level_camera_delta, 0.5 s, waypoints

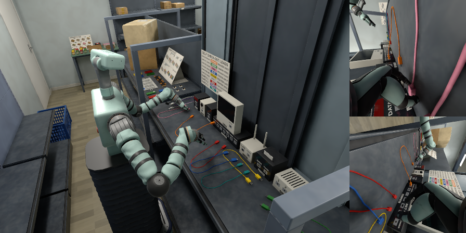R 116 764 935, 69 72 8, -12 0 99, 14, tips 13 21 104, 13 58 106, 6 36 62. L 44 871 1485, 63 71 30, -43 0 90, 17, tips 13 -18 104, 13 -60 105, 5 -37 62. Base. Camera 882, -4 53 85, 100 7 0

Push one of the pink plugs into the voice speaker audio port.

R500500500500500500501t500500500i500500500m500500499 L500500500500500500492t500495500i500506500m500500500 B500500500
